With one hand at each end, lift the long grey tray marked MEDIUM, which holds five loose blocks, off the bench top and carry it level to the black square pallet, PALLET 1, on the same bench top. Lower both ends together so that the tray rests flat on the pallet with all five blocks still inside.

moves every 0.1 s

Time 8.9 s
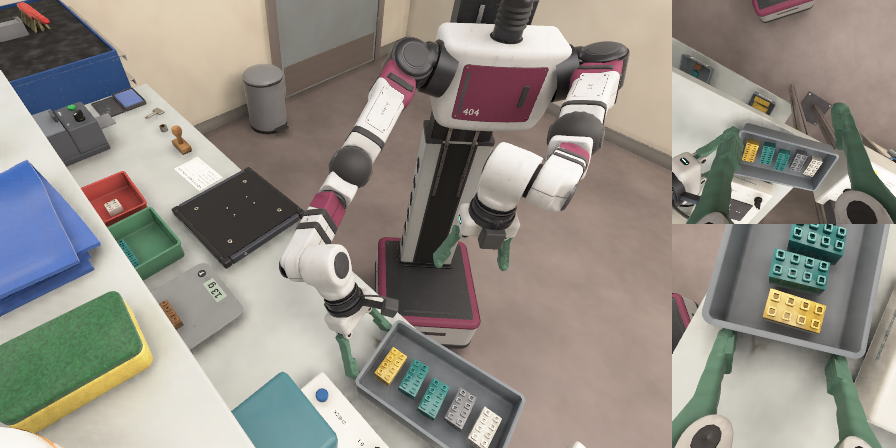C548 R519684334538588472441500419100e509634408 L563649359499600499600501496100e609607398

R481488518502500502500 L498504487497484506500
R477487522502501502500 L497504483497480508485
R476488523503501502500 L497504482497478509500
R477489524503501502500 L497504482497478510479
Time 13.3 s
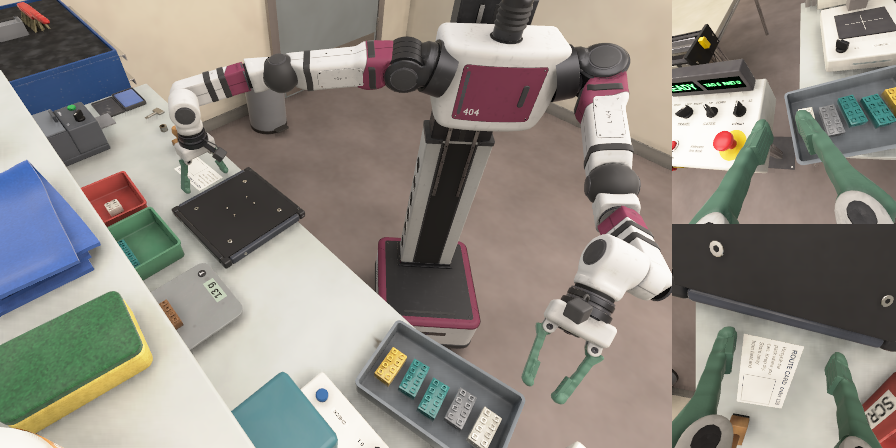C548 R417685454499600501428500431100e471621477 L579654305452559435419500559028e634631393

R504510495498500499500
R504504496
R504501497
R504499497
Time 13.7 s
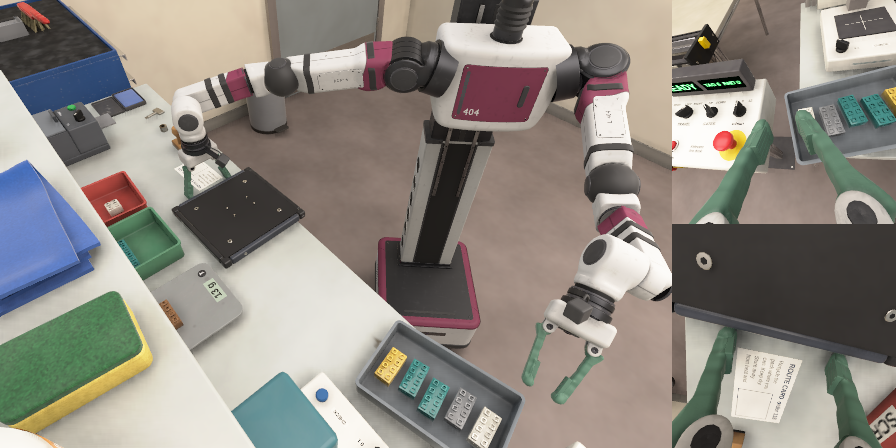C548 R418688452500600500428500431100e471622477 L579654305452559435419500559028e634631393

R504499496
hold
R502500498 L500500500
hold
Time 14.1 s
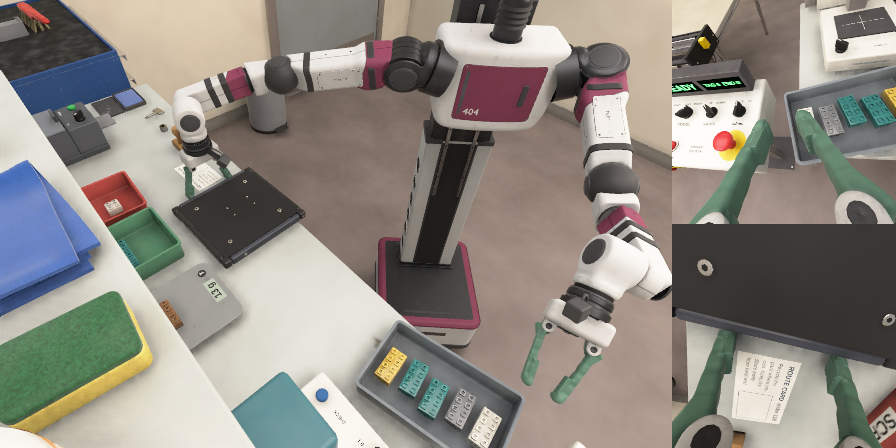C548 R419688451500600500428500431100e471621478 L579654305452559435419500559028e634631393

hold
R504499496
R507498493
R511498488
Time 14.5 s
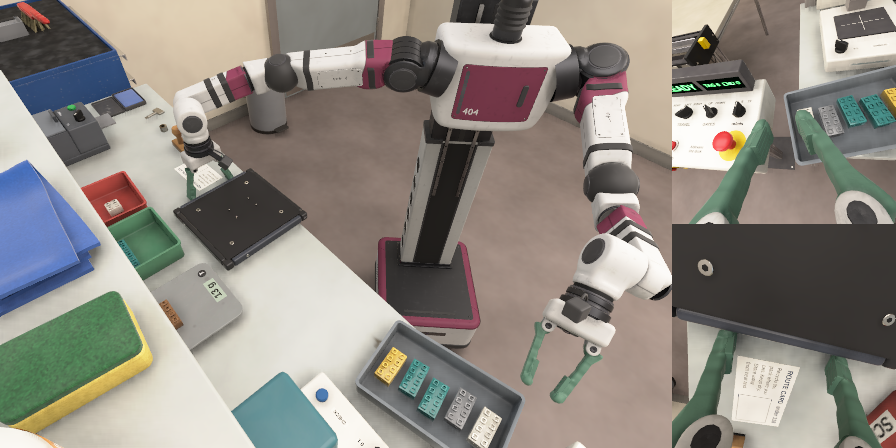C548 R421688449500600500428500431100e471621479 L579654305452559435419500559028e634631393

R515498485500501499500
R520498482
R523500479
R525500477499500499500
